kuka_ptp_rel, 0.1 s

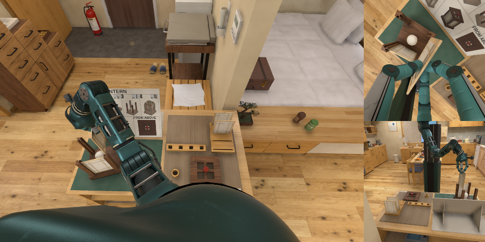R joints -58 38 83 39 -94 119, 303 502 337, 7 16 -98, 63 -78 -8, 1, tips 0 -12 153, 6 4 151, -6 4 152. Torso joints 845. Base. Camera 96 28 946, 52 22 -83, 39 -92 0

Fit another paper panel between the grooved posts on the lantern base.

PTP_REL {A1 0.03, A2 -0.25, A3 -0.29, A4 0.00, A5 0.40, A6 -0.36}
GRIP(0.0)
